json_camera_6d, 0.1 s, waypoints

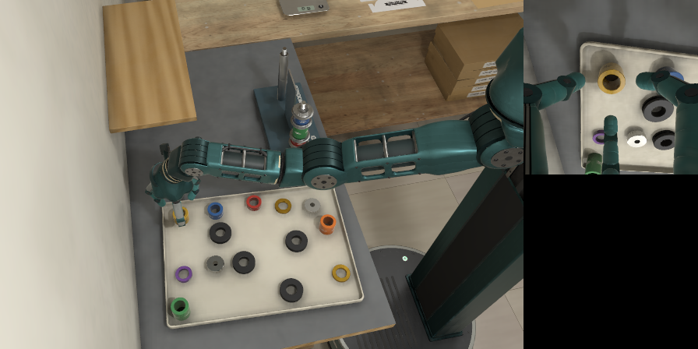R -207 78 1214, -1 56 83, 97 21 -13, 66, tips 0 -42 152, 36 21 152, -36 21 153. Base. Camera 1124, 2 -56 -83
{"arm": {"position": [-0.207, 0.078, 1.214], "rotation": [0.250, -0.802, 0.543, 0.968, 0.214, -0.129], "gripper": 0.066, "thumb": [0.000, -0.042, 0.152], "index": [0.036, 0.021, 0.152], "middle": [-0.036, 0.021, 0.153]}, "base": [0.000, 0.000, 0.000]}

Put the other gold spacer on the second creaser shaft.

{"arm": {"position": [-0.207, 0.079, 1.216], "rotation": [0.250, -0.802, 0.543, 0.968, 0.214, -0.130], "gripper": 0.066, "thumb": [0.000, -0.041, 0.152], "index": [0.035, 0.021, 0.152], "middle": [-0.036, 0.021, 0.153]}, "base": [0.000, 0.000, 0.001]}
